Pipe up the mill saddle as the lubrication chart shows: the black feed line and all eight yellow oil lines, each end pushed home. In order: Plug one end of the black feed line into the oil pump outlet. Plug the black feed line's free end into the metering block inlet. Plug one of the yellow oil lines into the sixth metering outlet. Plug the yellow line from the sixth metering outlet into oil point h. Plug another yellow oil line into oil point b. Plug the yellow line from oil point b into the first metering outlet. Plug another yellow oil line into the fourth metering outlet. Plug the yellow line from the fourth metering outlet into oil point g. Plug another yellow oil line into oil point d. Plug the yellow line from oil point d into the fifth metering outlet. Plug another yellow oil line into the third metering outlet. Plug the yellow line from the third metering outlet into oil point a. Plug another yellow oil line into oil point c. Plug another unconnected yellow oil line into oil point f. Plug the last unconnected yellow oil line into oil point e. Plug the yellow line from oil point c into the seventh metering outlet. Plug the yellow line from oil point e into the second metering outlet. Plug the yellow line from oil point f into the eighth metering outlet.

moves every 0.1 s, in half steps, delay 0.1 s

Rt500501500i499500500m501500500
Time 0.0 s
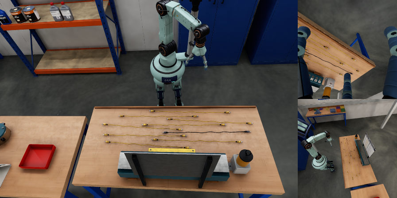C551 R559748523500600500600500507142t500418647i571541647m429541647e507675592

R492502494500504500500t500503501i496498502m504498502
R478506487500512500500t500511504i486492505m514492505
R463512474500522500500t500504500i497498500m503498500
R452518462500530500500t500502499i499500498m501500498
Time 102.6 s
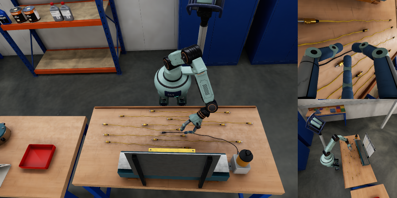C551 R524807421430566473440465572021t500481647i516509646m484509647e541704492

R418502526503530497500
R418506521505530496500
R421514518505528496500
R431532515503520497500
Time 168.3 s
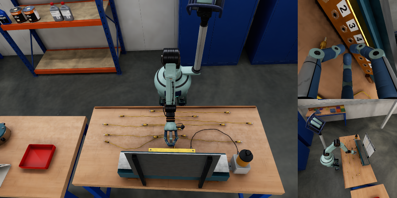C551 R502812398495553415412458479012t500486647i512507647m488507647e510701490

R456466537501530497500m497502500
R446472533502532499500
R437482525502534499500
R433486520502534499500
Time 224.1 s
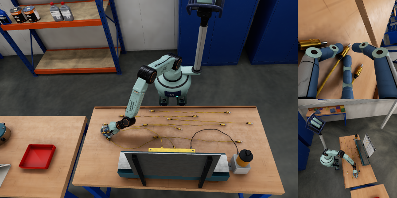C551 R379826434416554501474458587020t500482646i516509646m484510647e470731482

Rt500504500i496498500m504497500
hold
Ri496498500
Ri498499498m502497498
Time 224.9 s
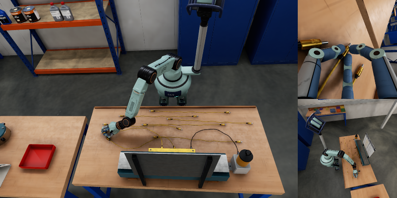C551 R379826434416554501474458587010t500487646i510506645m488508646e470731482

Rm504496498
Rt500502499i501500500m503496498
hold
R499500503
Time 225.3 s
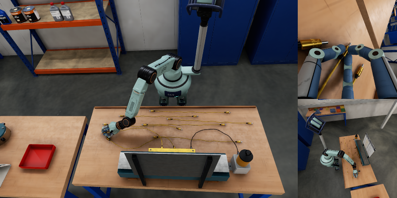C551 R379826434416554501474458587009t500487646i509505644m489508646e470731482

R498498511500498500500
R497496522500496500500
R498498530500494500500
R498500530500494500500
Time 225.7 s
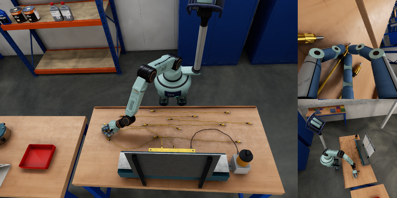C551 R379826438416554499472458586009t500487646i510505644m489508646e470729484

R499496522
R498490513
R499488509502498499500
R498488507
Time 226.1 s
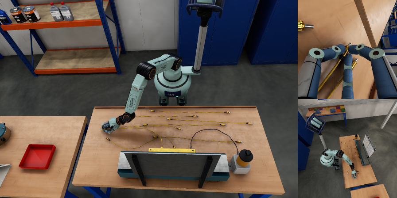C551 R379825442416554497470458586009t500487646i510505644m489508646e469725486

R499490515500496500500
R501490525500494500500
R500494534500494500500
R498498541500494500500
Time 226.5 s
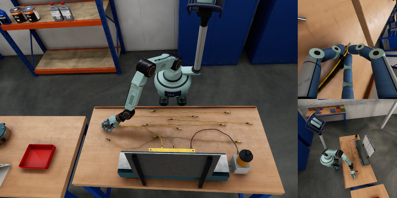C551 R379822446416554494467458584009t500487646i510505644m489508646e469721489

R497500533500494500500m502496499
R500504523499496498500
R500506511
R499506503
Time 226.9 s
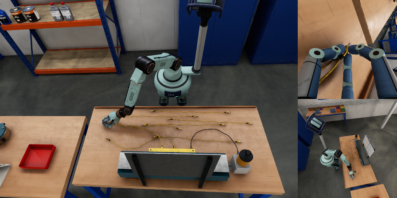C551 R379823453417555491463458583010t500487646i510505644m488508647e468718492

R499508498
R499510498
R499510498
R500510500m501494498
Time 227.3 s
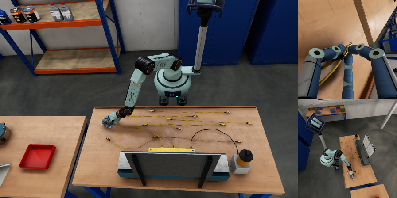C551 R379824452417555491463458583009t500487646i510505644m489509647e468719492

hold
hold
hold
R502488499t500504498i496498499m503493497
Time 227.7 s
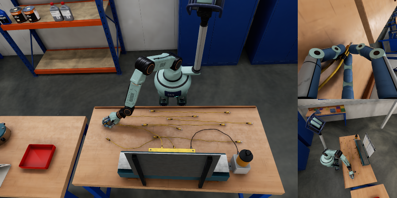C551 R379825453417555491464458583010t500487646i511505644m489508646e467719492

R505472496500498500500
R510460492499490503500i497499499m503495498
R517458487499480504500t500504499i499500500m502497499
R524466485499474504500
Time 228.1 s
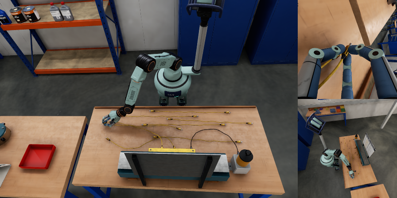C551 R380819451417554486460458581009t500486646i509505644m488506646e469715494

R531476480499470503500i500499500m503497498
R532478478499468503500
R532478476499468503500
R531484474499470503500
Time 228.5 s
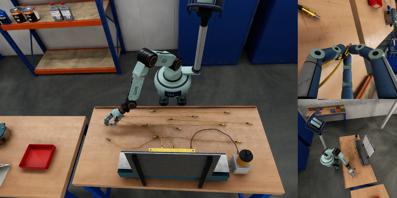C551 R387813446421551468444457571009t500487647i509505645m488507647e473708498

R534488471499470503500t500503498m503498498
R536492465499468503500m504497498
R539496462500468500500t500504498i498498499m505497498
R539498462499468498500i497497498m506496497
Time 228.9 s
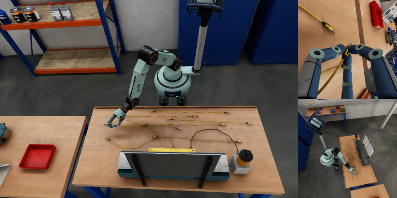C551 R395810439429550450430456556009t500487646i510505645m488507646e474705500

R539500467499468498500t500505498
R539500467500468500500m505496497
R538498465500468500500i497498498
R539498462500468500500
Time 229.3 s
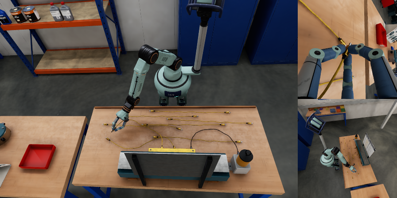C551 R404810430443550435418456538009t500487646i510504645m489507646e475704501

R539498462498468501500
R539502460497466499500
R538506458499466498500
R538508458498468501500
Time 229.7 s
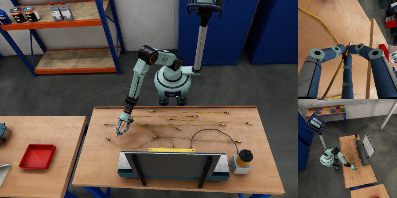C551 R413810422460550423412457517009t500487646i509504644m489507646e474705500

R540510458496468501500
R544514456497468499500
R541516455497470499500
R537512450496470501500
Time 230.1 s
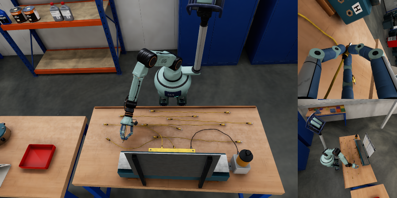C551 R423812412479548415410456497009t500487646i509504644m489507646e472709498

R532510448498474501500
R520508450498484501500
R505504456t500504498i497499499m504496498
R498502465t500503499i499500500m502497499
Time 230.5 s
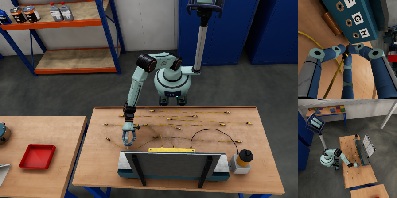C551 R429815401492547412412456484009t500487646i509504644m489507646e471715493

R495500474i499500499
R496500489
Rt500503498m503497498
R500498500
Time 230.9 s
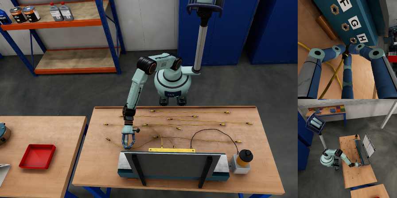C551 R428815396492547412412456484009t500487646i510505644m488508647e471718491

hold
hold
R499500496494500500500
R499500492489500500500
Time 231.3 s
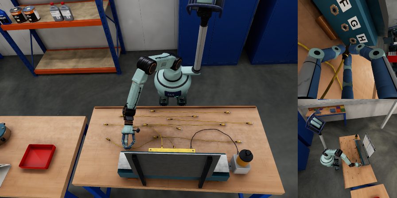C551 R428815396492546412412455485009t500487646i510505644m488508647e471717491

R498500490492500501500
R500500489
R501502491
R501502491
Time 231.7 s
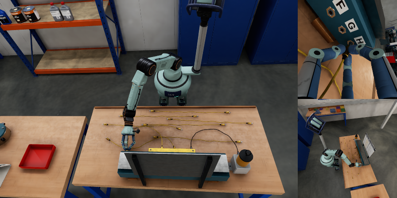C551 R428815394492542410412454487009t500487646i510505644m488508647e470720490

hold
hold
hold
R501500496t500505498i495497498m507495497
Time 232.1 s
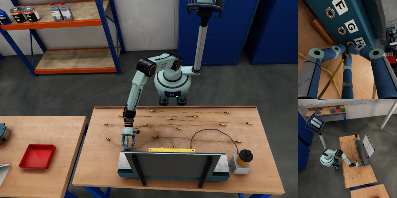C551 R428815393492542410412454487009t500487646i509505644m488508647e470720489

R501500491t500506497i494496497m508495496
R500500489
R500498487t500507497i494496497m510494495
Rt500508496i494496496m511493494
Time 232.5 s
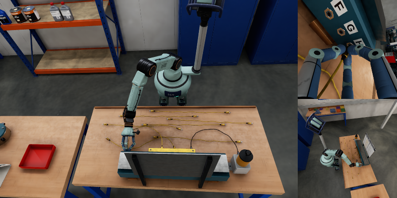C551 R428815392492542410412454487007t500487646i507504643m488508646e470721489

Rt500510496i494497497m512491493
hold
Rt500509495
Rt500507497i496498498m509493495
R500502500t500502499i499499499m503497498
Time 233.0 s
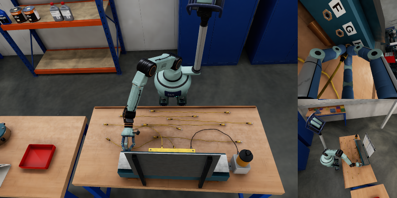C551 R428814391492542410412454487006t500488646i507503643m489508646e470721488

R501502502t500499500i501500500m499500500
R499502509504498499500t500497500i503502500m497501500
R499502515506496500500t500497500m497501500
R499502522506496500500
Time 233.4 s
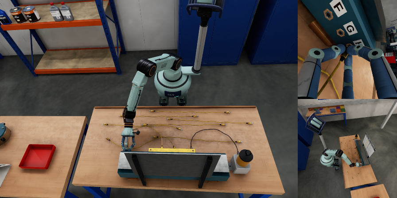C551 R428815392492543410412455486010t500486646i508503643m487510647e470720489

R497502520506496500500t500498500i502501501
R498502513t500498500i504503502m499500500
R499502504502500499500i505504503
Rm499499500
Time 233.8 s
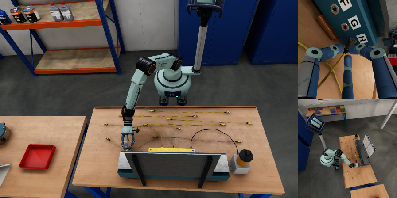C551 R428815396495546412412455482015t500483646i511505643m485510647e469719491

Ri503502502
Rt500504501i498499502m504497500
R502500499i497499501
Rt500505500i496498500m505497500
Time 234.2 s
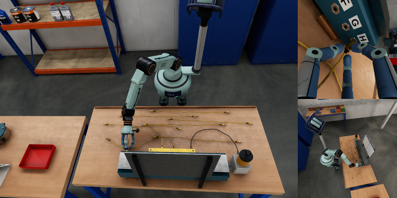C551 R428815396495547412412456482016t500484647i514508647m486508647e470719491

R502498499t500502499i497498499m503498499
Rt500505497i493496496m507496496
R497498499t500502499i498499499m502499499
R497496497t500504499i495497498m505497498
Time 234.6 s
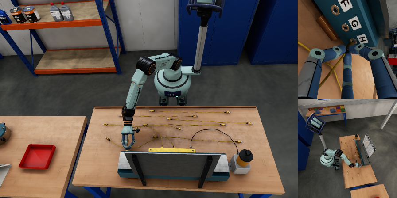C551 R428815396495547412412456482005t500489645i509505645m491505645e470718491

R498494494t500504499i495497498m505497498
R499496492
R500498489
R500500487m505498497
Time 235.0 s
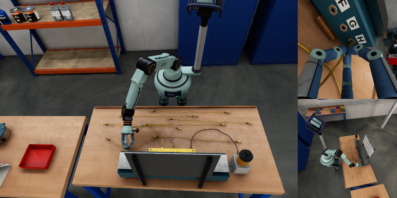C551 R427814395494547412412456482002t500490646i507504645m492504645e470718491

R501500485
R501500485
R500500483m506498498
R499500481
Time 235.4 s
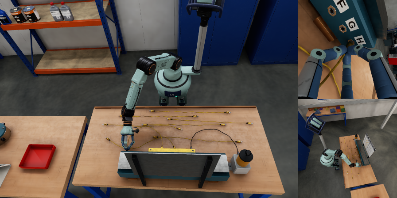C551 R427814394494547412412456482002t500490645i507504645m491504645e470719490

hold
hold
R502500493
R501500497
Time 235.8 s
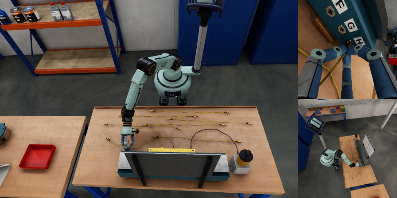C551 R427814394494547412412456482002t500490646i507504645m491503645e470719490

R501500502
R501502504
R502502506t500504498
R500500506
